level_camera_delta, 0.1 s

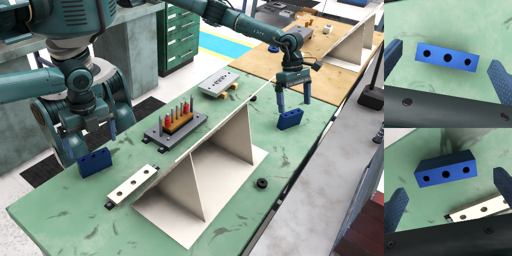R -247 546 586, 0 100 -1, 79 0 62, 110. L 379 556 828, 20 91 -35, -87 0 -49, 110. Base. Camera 644, 3 63 78, 100 -5 0

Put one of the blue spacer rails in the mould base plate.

R499512499499500500500 L500500500
